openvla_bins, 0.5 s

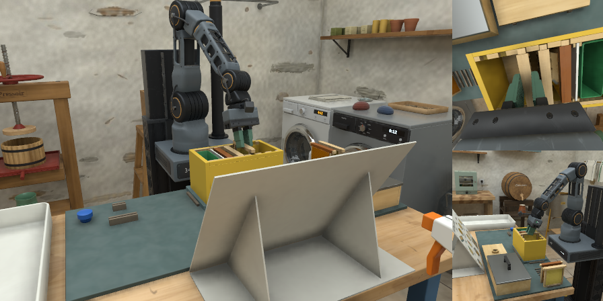R 54 -21 1016, 14 99 -2, -91 12 -40, 17. Base. Camera 441, -1 -96 -29

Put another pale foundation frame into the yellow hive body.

128 139 131 128 128 128 1 128 128 128
